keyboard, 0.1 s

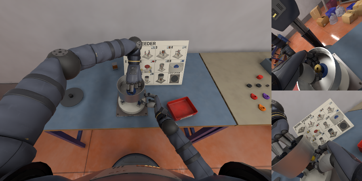R 39 573 346, -83 31 46, 48 0 88, 15, tips 15 31 124, 23 60 125, 6 61 125, -10 43 56, -22 42 50. L -27 514 380, 0 100 0, 4 0 100, 29, tips 15 -24 124, 24 -68 125, 6 -69 125, -10 -40 66, -22 -39 59. Base. Head 0 55. Camera 680, 0 82 57, 100 0 0

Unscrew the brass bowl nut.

R> x15 L> q5 x22 thumb 0 5 0 index 0 -3 0 middle 0 -1 1
